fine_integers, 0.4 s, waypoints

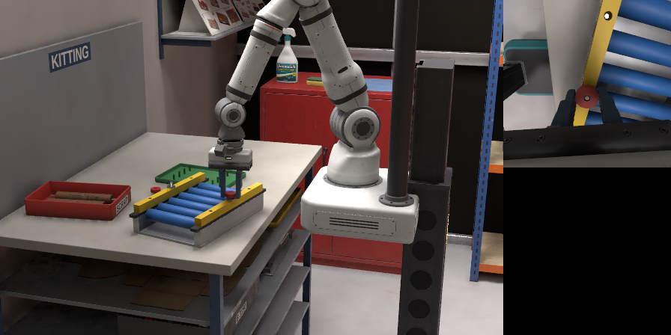R 361 181 98, 0 0 -100, 100 9 0, 30. Base. Camera -233 2004 780, 27 -91 -30, -96 -28 0
36105,18096,9790,21144,23192,60,3043,0,0,0

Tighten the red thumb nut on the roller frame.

36144,18228,9789,29674,10380,213,1975,11,1,-2
